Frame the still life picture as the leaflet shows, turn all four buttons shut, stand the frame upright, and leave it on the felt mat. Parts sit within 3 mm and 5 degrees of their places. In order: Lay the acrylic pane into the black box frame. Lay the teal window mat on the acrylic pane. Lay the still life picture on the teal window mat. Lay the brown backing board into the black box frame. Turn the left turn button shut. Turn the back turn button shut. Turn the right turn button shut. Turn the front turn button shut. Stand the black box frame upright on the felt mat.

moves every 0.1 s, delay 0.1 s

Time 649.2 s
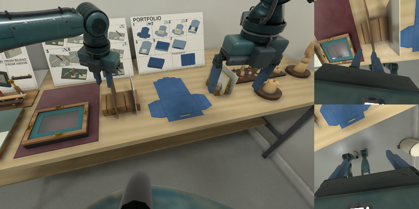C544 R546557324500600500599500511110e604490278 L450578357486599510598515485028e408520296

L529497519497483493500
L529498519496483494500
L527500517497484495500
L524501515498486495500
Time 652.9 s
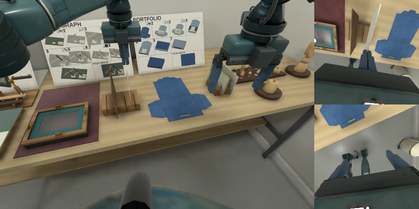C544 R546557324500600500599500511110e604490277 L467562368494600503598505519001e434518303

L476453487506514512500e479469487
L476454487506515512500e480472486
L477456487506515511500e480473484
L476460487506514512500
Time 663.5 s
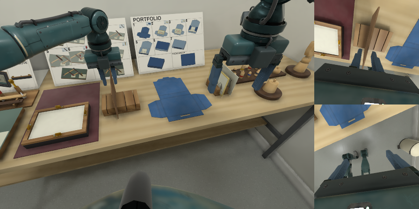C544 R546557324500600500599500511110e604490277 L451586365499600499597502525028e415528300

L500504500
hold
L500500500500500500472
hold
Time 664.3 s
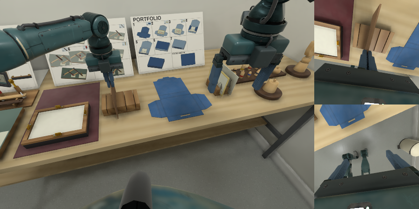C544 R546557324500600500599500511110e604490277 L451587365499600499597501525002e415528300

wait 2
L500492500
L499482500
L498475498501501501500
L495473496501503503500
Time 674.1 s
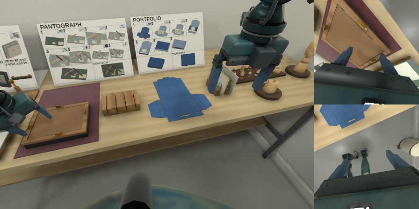C544 R546557324500600500599500511110e604491278 L391603328503597523427518434080e365529248

L494503503494518505500
L494503503494518505500
L494504502494518505500e506495515
L494503502494516504500
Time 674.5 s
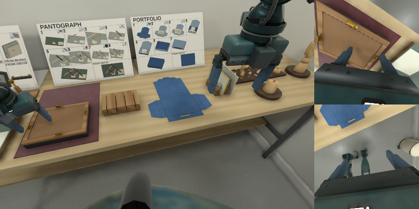C544 R546557324500600500599500511110e604491278 L389604329501599513411507455080e367528254

L494502502496514504500
L496502502497509503500
hold
L500500500500501500500
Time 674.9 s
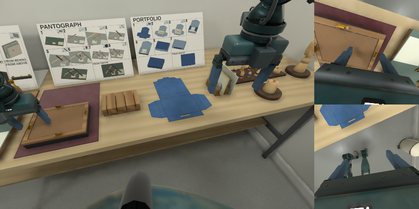C544 R546557324500600500599500511110e604491278 L386606330498600506404500473080e369527258

hold
L500500500500500500500
hold
hold
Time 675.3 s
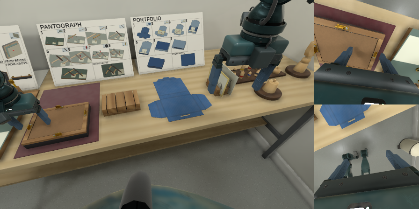C544 R546557324500600500599500511110e604491278 L386606330498600506403500474080e369527258

hold
L500506499
L502512498499501500500
L505511499
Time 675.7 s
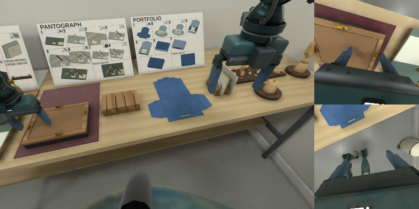C544 R546557324500600500599500511110e604491278 L386607330498600506403499474080e369528258

L507506502
L509503505
L509501507
L508500509
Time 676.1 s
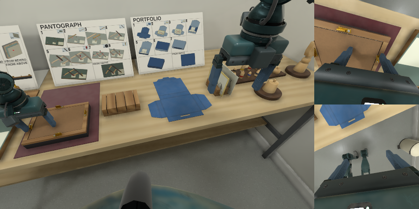C544 R546557324500600500599500511110e604491278 L390610331498600505403499475080e370529261

L505500510500500500500
L503500509
L501499507
L500494503
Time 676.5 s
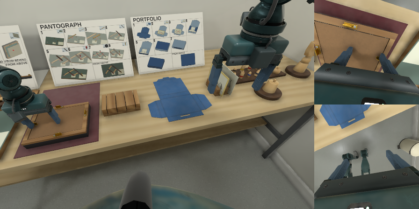C544 R546557324500600500599500511110e604491278 L391610334498600504403499475080e372528265

L502489503501500500500
L506489516503500501500
L510492532506500502500e514494522
L513496543507500502500
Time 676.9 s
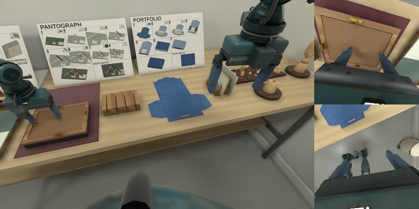C544 R546557324500600500599500511110e604491278 L393606340497600508403499475080e373528266

L514498548508500502500
L514501547508500502500
L512503541507500502500
L508507526505500501500
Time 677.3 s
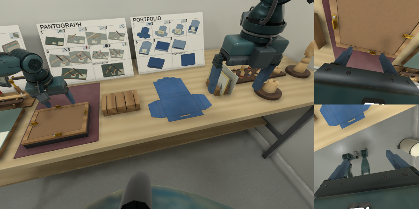C544 R546557324500600500599500511110e604491278 L399606359494598518403499475080e382528279

L504511509
L502509497
L503505492e496496495
L505502491
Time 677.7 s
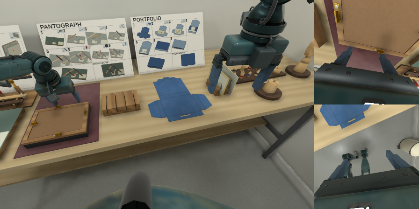C544 R546557324500600500599500511110e604491278 L400609362493597521403499475080e386531283

L507501492
L508500494
L509500495
L508500498
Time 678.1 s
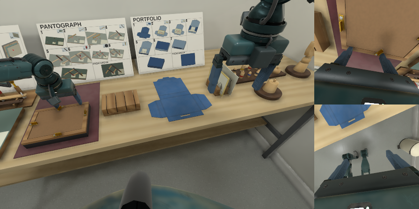C544 R546557324500600500599500511110e604491278 L404609359493597521403499475080e385529282

L507499499
L504494499
L503489496
L512490487499500499500
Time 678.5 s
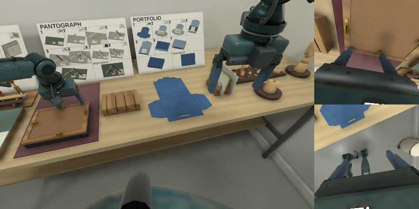C544 R546557324500600500599500511110e604491278 L406608359493597521403499475080e385528282

L523495478497500499500
L521504481
L512511489498500500500
L501512494
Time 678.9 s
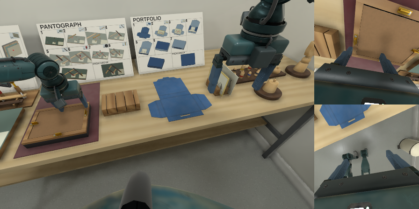C544 R546557324500600500599500511110e604491278 L413607352494598519403499475080e383526280

L494506496e497498496
L491502495
L491500493
L493500491
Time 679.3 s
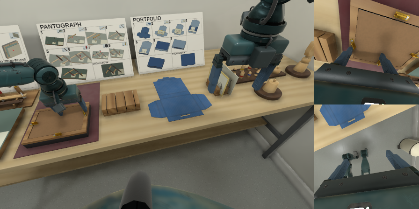C544 R546557324500600500599500511110e604491278 L411609350494598518403499474080e383526279

L495500491
L497500491
L499499493
L499495497
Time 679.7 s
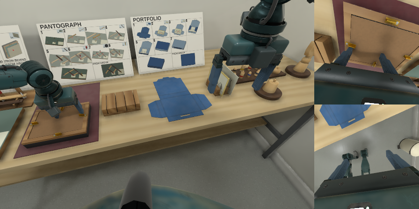C544 R546557324500600500599500511110e604491278 L409609346494598518403499475080e380526276

L498490498
L494489485498500499500
L490493468496500499500
L487498456494500499500
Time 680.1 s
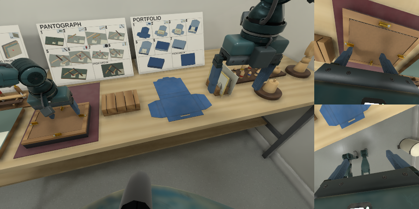C544 R546557324499600500599500511110e604491278 L407606341495599516403499474080e377525272

L486500452493500498500e480499465
L486503453493500498500e482503465
L488505459494500499500e484511467
L492509474496500499500
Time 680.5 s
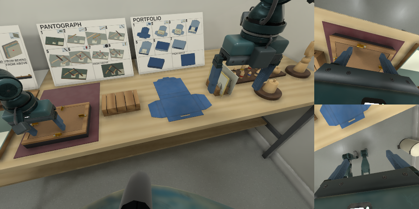C544 R546557324499600500599500511110e604490278 L402606321497600507403499475080e369525258

L495511491
L497509503
L497504508
L495501509
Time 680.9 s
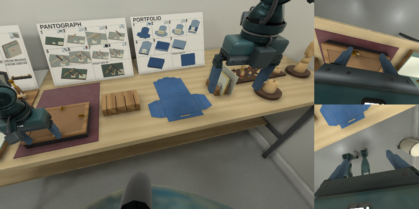C544 R546557324500600500599500511110e604491278 L400610318498600505403499475080e367529253

L493500509
L491500507
L491500504
L491500502
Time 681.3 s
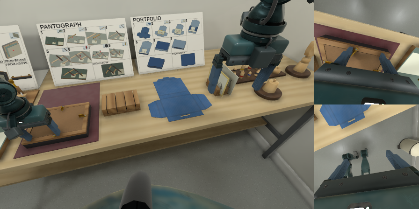C544 R546557324500600500599500511110e604491278 L397610321498600505403499475080e368529255

L493500500
hold
hold
hold
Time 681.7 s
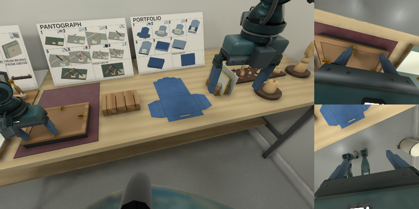C544 R546557324500600500599500511110e604491278 L395610321498600505403499475080e367529254

L505498503505501502500
L511496506510501503470
L515495508514501504500
L514495509517502504500
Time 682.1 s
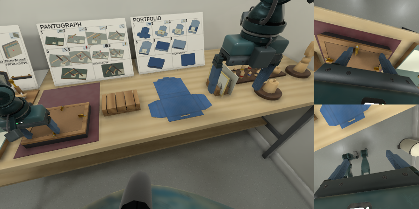C544 R546557324500600500599500511110e604491278 L398609323495599514403499476073e367529253

L511495507519502504500
L508495505519501504500
L506496504519500504500
L504497504519500504478
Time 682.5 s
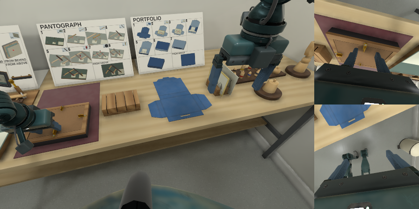C544 R546557324500600500599500511110e604491278 L402607326489591541403499477050e365531249

L503498503519500504500
L501499502519500504500
L501500502519500505500
L500500502519500505500
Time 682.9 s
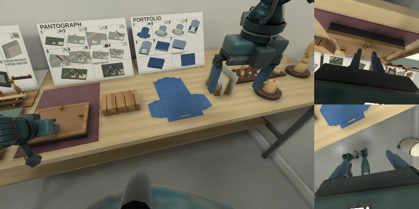C544 R546557324500600500599500511110e604491278 L403606327484575564403499477028e364535243

L500500503519500504500
L500499502519501504500
L500499502520501505500
L500499501520500505500
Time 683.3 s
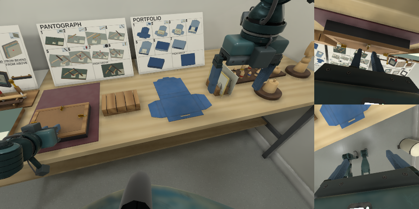C544 R546557324500600500599500511110e604491278 L403606328480554582403499477028e364539242

L500499501519500504500
L500499500518500504500
L501499500516500504500
L501499500513500503500
